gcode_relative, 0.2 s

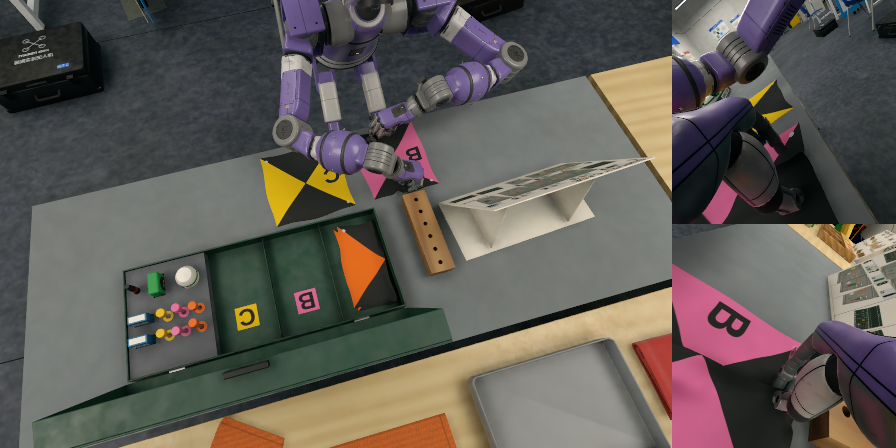R 563 3 15, 0 1 -100, 7 100 1, 1, tips 16 42 122, 21 56 124, 4 58 124, -13 54 122. L 375 -17 23, 0 -25 -97, 2 97 -25, 28, tips 15 -18 124, 15 -77 125, 6 -44 75, -10 -40 66. Base. Camera 1042 -327 1022, -37 8 -93, 26 96 -2

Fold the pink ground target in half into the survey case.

T1 G91 G1 X0.0 Y0.0 Z0.0 A0.0 B0.0 C0.0 S0.3
T2 G91 G1 X1.0 Y4.5 Z0.1 A0.0 B0.0 C0.0 S30.3
